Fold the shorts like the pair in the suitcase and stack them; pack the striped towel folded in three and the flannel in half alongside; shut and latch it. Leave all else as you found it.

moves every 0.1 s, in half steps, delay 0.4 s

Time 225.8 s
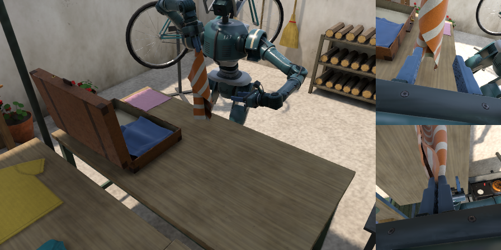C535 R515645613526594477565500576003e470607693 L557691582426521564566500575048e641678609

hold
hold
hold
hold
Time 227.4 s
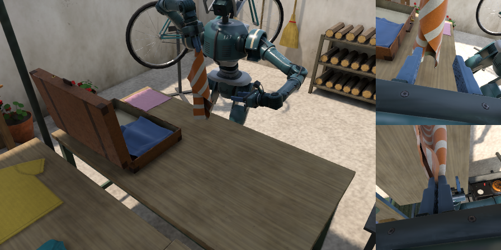C535 R515645613526594477565500576003e470607693 L557691582426521564566500575048e641678609

hold
hold
hold
hold
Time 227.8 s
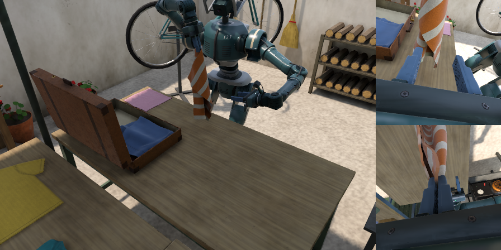C535 R515645613526594477565500576003e470607693 L557691582426521564566500575048e641678609

hold
R498500505502492501500 L495496502498502499500
R495500511502482501500 L488494503498506499500
R492500514500480500500 L483494504498508499500
R491500516500480500500 L483494504499506497500
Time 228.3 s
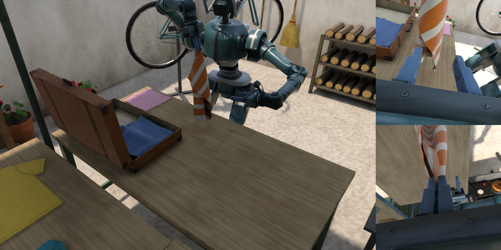C535 R515645613526594477565500576003e470607693 L557691582426521564566500575048e641678609

R493500516500478500500 L485494504499506497500
R494500515500478500500 L484494506498506499500
R493500516500478500500 L482492505498506499500
R493502516502476501500e492504503 L482492507498508499500
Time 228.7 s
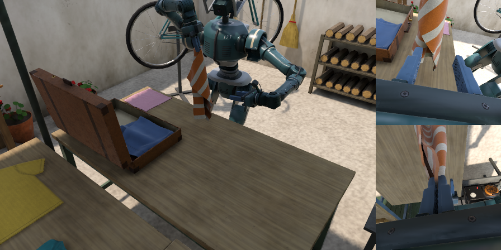C535 R514645615528594481557500582003e468608693 L555690583429523567568500573048e638678608

R492500518502474501500 L480492506499508497500
R490500518500474500500 L479492508499508497500
R489500519500474500500 L478492510498508499500
R491500520500472500500 L478492510498508499500
